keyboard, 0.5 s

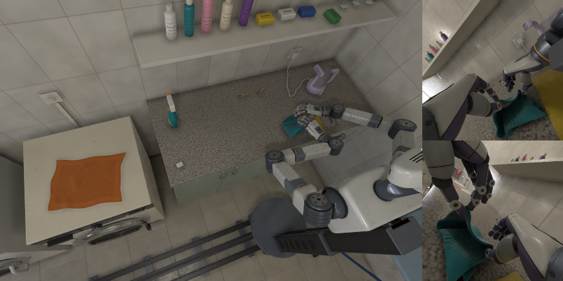R 659 1149 728, -57 82 0, -80 -56 21, 27, tips 15 26 124, 21 68 125, 4 68 125, -12 69 121, -28 71 110. L 655 1094 635, -28 83 48, 42 56 -72, 22, tips 25 -35 126, 21 -51 123, 4 -93 126, -12 -94 122, -28 -95 107. Base. Camera 1196, 9 90 42, 100 -10 0

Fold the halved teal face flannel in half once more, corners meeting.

R> a1 x11 thumb 0 6 0 index 0 -6 1 middle 0 -4 0 ring 0 -5 0 little -1 -6 0 L> x15
